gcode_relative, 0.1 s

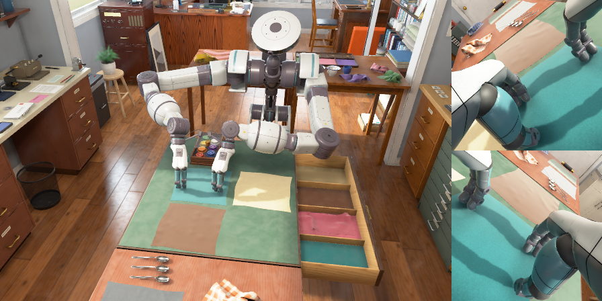R 715 -373 825, -1 0 -100, 99 12 -1, 55, tips 21 20 153, 30 95 154, 6 96 154. L 716 -200 826, -1 0 -100, -100 10 1, 55, tips 21 -20 153, 29 -95 154, 6 -96 155. Base. Camera 1984 13 1849, -83 -12 -55, -14 99 0

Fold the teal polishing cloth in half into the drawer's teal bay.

T1 G91 G1 X0.0 Y0.0 Z-2.0 A0.0 B0.0 C0.0 S54.9
T2 G91 G1 X0.1 Y0.0 Z-3.0 A0.0 B0.0 C0.0 S55.5
